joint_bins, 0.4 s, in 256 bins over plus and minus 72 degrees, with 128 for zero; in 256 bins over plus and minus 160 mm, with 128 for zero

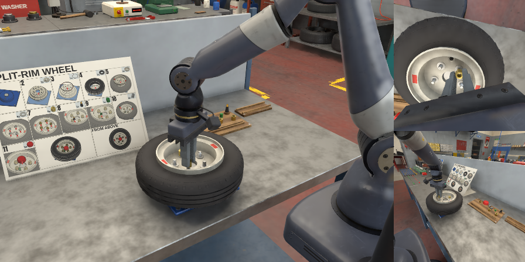R joints -40 34 91 0 55 -166, 393 281 104, 0 -1 -100, -44 90 0, 16. Torso joints 530. Base. Camera -202 661 573, 73 -49 -48, -55 -83 2

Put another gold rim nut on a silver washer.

128 129 129 128 127 128 0 128 128 128 128
